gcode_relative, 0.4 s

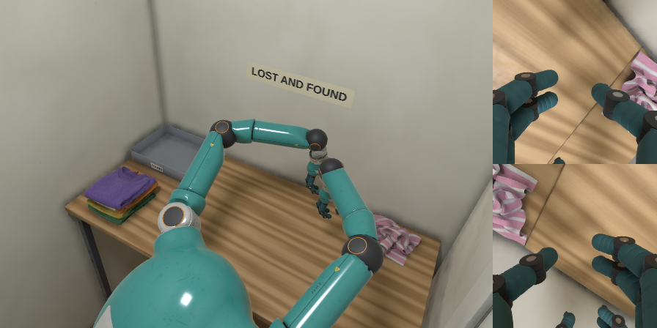R 598 102 962, 34 6 -94, -87 41 -29, 31, tips 0 -25 145, 12 24 147, -12 24 147. L 637 212 964, 29 -5 -96, 87 -40 28, 31, tips 0 24 146, 12 -23 147, -12 -24 147. Base. Camera -150 -510 1885, 42 66 -63, 86 -51 4

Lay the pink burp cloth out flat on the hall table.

T1 G91 G1 X29.3 Y-42.0 Z-3.3 A-2.7 B-0.9 C7.2 S36.4
T1 M100 (thumb) 0.0 -2.1 0.1
T1 M100 (index) 0.0 1.1 0.0
T1 M100 (middle) 0.0 2.1 0.0
T2 G91 G1 X10.7 Y-36.3 Z-1.9 A-2.4 B-1.3 C8.1 S35.8
T2 M100 (thumb) 0.0 2.0 0.0
T2 M100 (index) 0.0 -1.5 0.0
T2 M100 (middle) 0.0 -1.1 0.0
